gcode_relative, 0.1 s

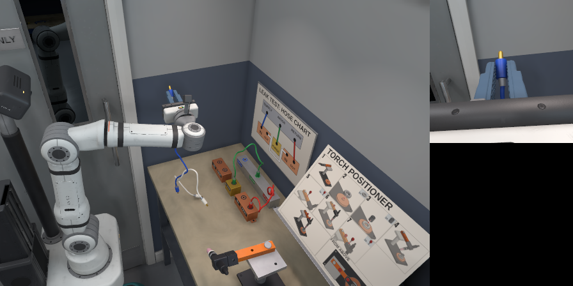R 439 184 1382, -8 99 11, 100 8 -1, 15. Camera 260 -825 1975, 25 74 -62, 95 -30 4

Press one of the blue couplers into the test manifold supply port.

G91 G1 X1.9 Y14.9 Z-1.2 A0.0 B0.0 C2.5 S0.0
